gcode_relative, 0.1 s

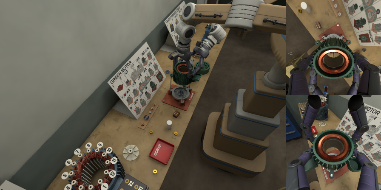R 491 186 245, 46 66 -59, 82 -57 0, 102, tips 0 -60 147, 0 58 147. L 511 216 251, -2 -4 -100, 82 -57 1, 102, tips 0 59 147, 0 -59 147. Base. Camera 383 916 862, 32 -57 -76, -91 -40 -9

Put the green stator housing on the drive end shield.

T1 G91 G1 X0.2 Y-0.1 Z-1.9 A0.0 B0.0 C0.0 S87.0
T2 G91 G1 X0.3 Y-0.1 Z-1.5 A0.0 B0.0 C0.0 S87.4
